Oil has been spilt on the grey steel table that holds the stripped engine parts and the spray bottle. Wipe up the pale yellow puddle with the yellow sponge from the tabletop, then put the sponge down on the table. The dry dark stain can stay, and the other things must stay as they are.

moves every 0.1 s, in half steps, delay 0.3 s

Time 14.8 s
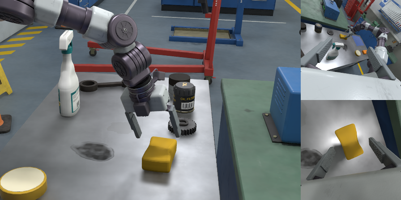C524 R509628486530593520592477468101e431536459 L405537586572529437446466423104e332534686

R481462490
hold
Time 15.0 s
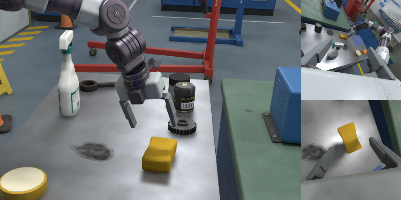C524 R505619484531593520592477468104e427529458 L405537586572529437446466423104e333534686

hold
hold
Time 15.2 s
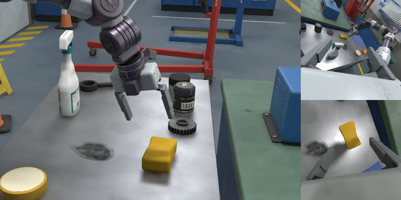C524 R503613482531593520592477468104e423524458 L405537585572529437446466423104e333534686

hold
hold
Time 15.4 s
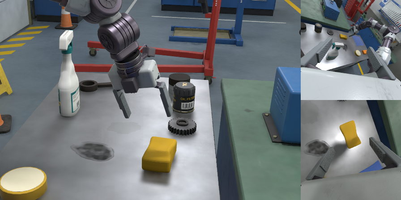C524 R503613482530593520592477468104e422523458 L405537586572529437446466423104e333534686

hold
hold
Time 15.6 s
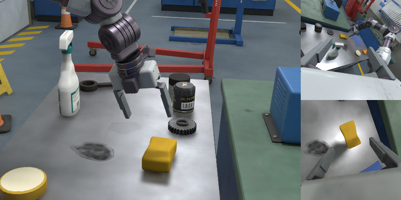C524 R503613482530593520592477468104e422523458 L405537586572529437446466423104e333534686

hold
hold
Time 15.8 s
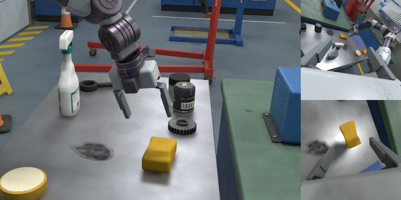C524 R503613482530593520592477468104e422523458 L405537586572529437446466423104e333534686

hold
hold
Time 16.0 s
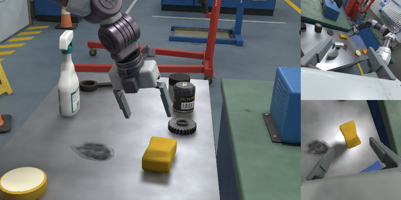C524 R503613482530593520592477468104e422523458 L405537586572529437446466423104e333534686

hold
hold
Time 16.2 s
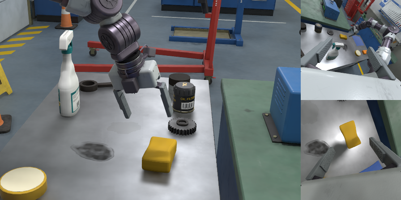C524 R503613482530593520592477468104e422523458 L405537586572529437446466423104e333534686

hold
hold
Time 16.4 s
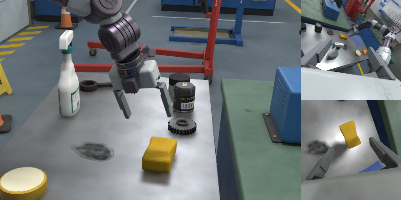C524 R503613482530593520592477468104e422523458 L405537586572529437446466423104e333534686

hold
hold
